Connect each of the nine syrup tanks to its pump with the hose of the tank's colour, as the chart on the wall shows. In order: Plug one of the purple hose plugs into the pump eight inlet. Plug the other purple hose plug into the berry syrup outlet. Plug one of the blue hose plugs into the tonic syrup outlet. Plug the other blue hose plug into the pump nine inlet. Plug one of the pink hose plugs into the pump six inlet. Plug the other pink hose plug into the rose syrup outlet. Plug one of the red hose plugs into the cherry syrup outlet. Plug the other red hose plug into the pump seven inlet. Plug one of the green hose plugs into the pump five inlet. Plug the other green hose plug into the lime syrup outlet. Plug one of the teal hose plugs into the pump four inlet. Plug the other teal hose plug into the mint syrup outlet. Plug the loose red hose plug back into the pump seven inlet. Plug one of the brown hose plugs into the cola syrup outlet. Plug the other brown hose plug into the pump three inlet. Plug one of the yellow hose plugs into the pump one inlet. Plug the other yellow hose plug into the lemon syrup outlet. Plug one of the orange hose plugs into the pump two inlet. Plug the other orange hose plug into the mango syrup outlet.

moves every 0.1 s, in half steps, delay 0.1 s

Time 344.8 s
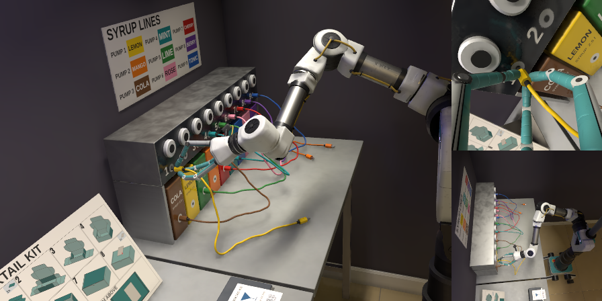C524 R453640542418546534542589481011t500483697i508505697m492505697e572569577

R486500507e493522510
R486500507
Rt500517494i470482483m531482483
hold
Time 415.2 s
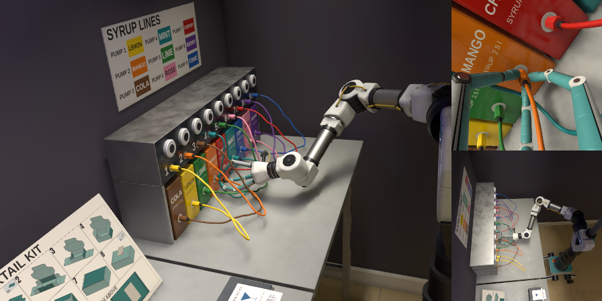C524 R479685605413530538528595488010t500482697i506504698m492504698e607624625

R492498504t500529489i465480479m536480479
R486498507t500533486i460477475m541477475
R481496509t500534486i459476474m542476474
R479498511
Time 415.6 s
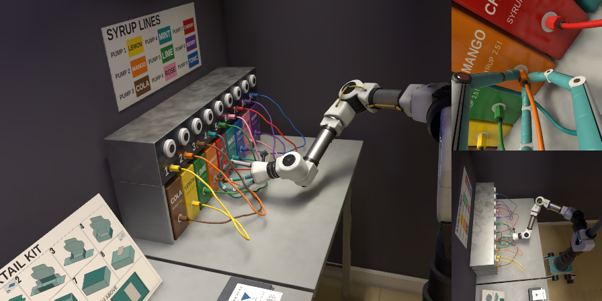C524 R478685605413530538528595488009t500483697i506504698m492504698e607624625

R477498513t500533486m542476473
R475498515
hold
hold
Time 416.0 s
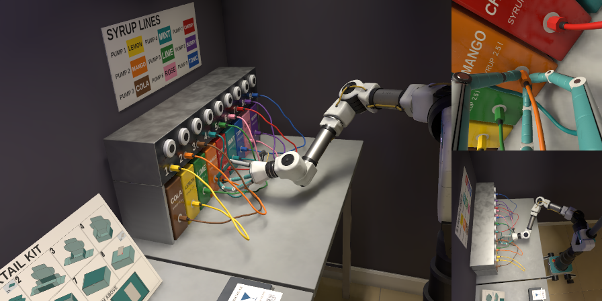C524 R477685606413530538528595488009t500484696i505506698m493505698e606624625

R492500504
R498500500e500496500
R502500496e500498500
R506500494e504498502
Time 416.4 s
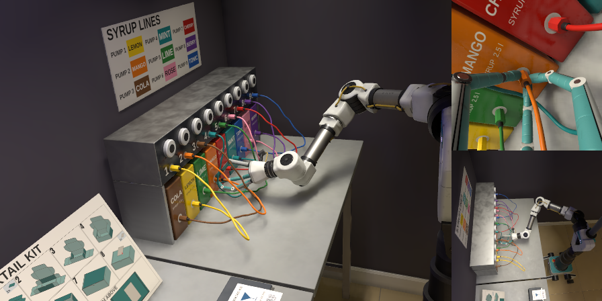C524 R477685606413530538528595488009t500484696i505506698m493505698e606624625

R506500492e504500502
Re504500502
hold
R504500494
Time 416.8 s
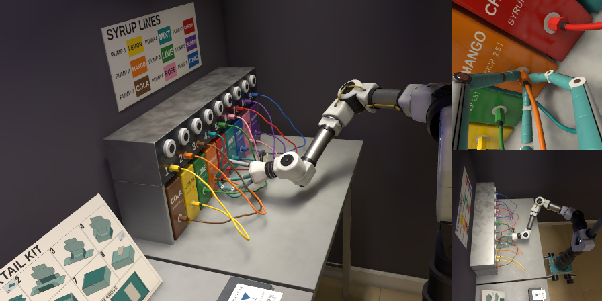C524 R477685606413530538528595488009t500483696i505505698m493505698e606624625

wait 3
R502500496
R498498498t500532487i460475474m541476474
Rt500524492i472482483m529482483
Rt500506499i496495496m505496496
Rt500494502i513505501m488506501
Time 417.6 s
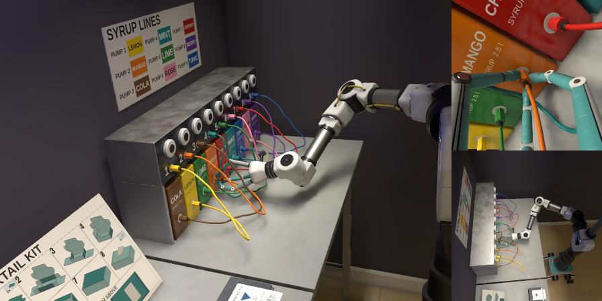C524 R477685606413530538528595488009t500483697i505505698m493505698e606624625

Rt500492503i516507502m485508502
Rt500492503i517508503m484509503
R500500498t500496501i507504501m487510503
Ri501500500m490510502
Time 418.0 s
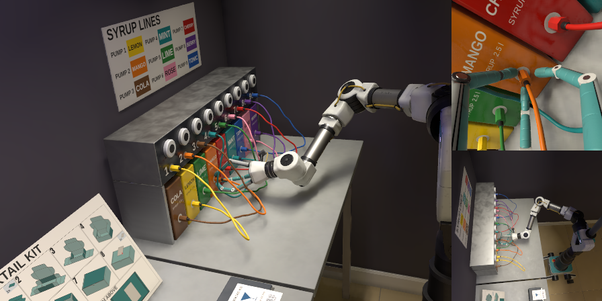C524 R477685606413530538528595488031t500477699i521512700m482507698e606623625

R500500498i498499500m492510502
R512496493m494510502
R527490487m495510502
R543484482498504494500
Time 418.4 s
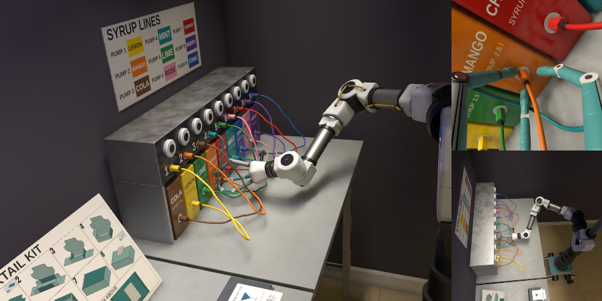C524 R477685606413530538528595488037t500476699i522512700m477510699e606623625

R555476479495508486500t500501500m497508501
R559462485488510469500m499506501
R561448491481510453500e527408517
R570430496475510441500m501502500e535376518
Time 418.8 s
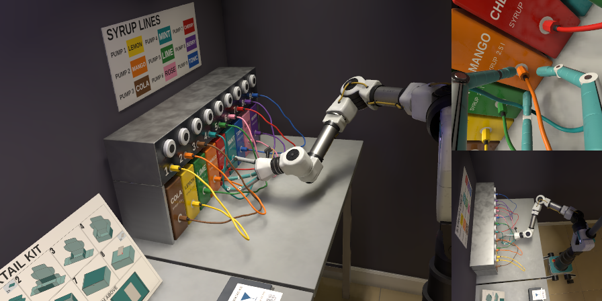C524 R484682604416537540533593484040t500475700i521512700m475516700e610620627

R585418493471510436500m501500500
R601406485465514438500m503495499
R611400480463518444500m503494499
R605404476472516460500m503495499
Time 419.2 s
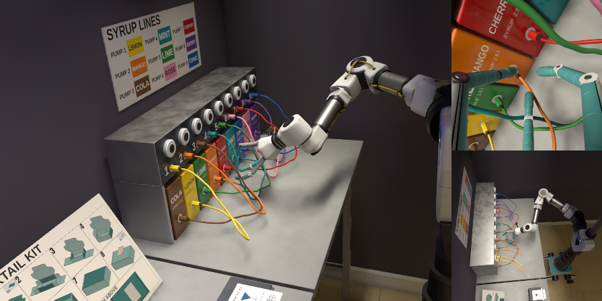C524 R497673604433565537557576470040t500475700i521512700m476517700e615602629

R595410477485512477500
R591404481494508492500
R591388483502508500500e574454508
R595368485504506502500e584452507
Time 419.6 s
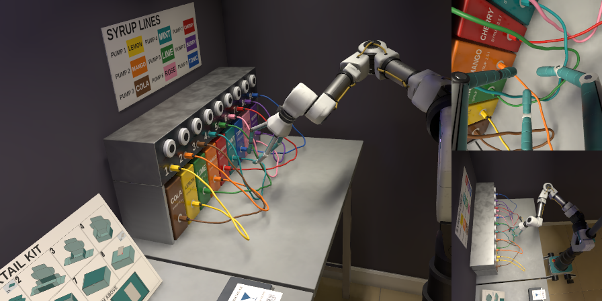C524 R513660601447578533566562458037t500475700i521512700m479513700e624590631

R593352487506506504500e584446501
R581344490506506504500
R566344494504506504500
R546358495504506504500
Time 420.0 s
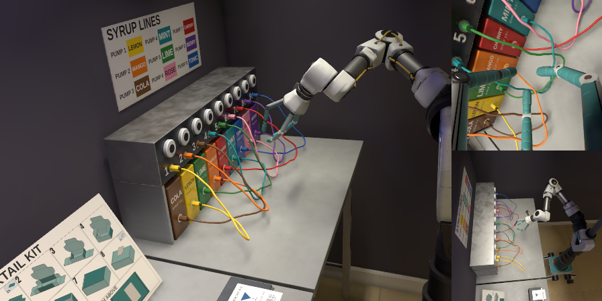C524 R527639600446576536563565457037t500475700i521512700m479513700e636582631

R528380496504506504500
R514420497
R506454496
hold
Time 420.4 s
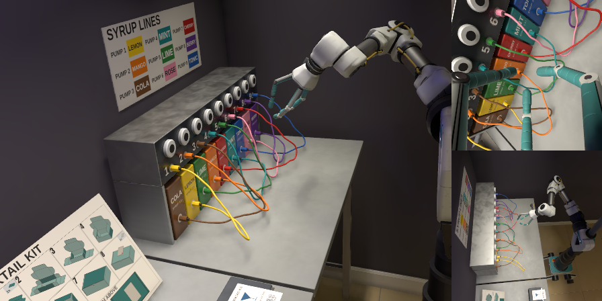C524 R533619600445574539560567456037t500475700i521512700m479513700e641576630

hold
hold
hold
hold
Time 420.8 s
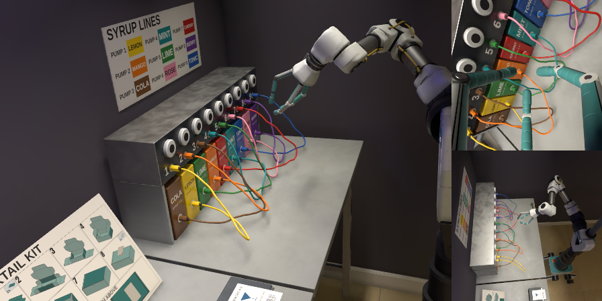C524 R533617600446574539560567456037t500475700i521512700m479513700e642575629

hold
hold
hold
hold
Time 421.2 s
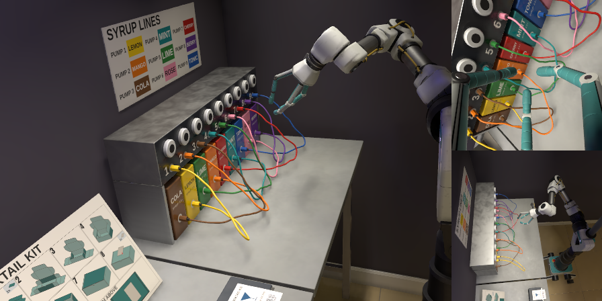C524 R533617600446574539560567456037t500475700i521512700m479513700e641575629

hold
hold
hold
hold
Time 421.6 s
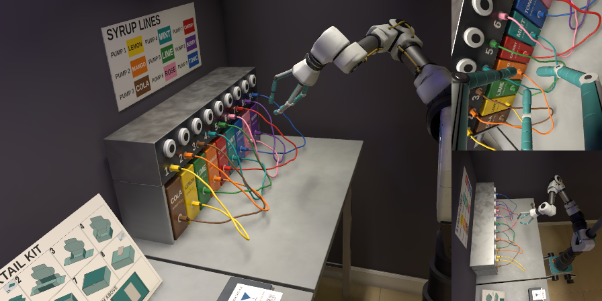C524 R533617600446574539560567456037t500475700i521512700m479513700e641575629

done
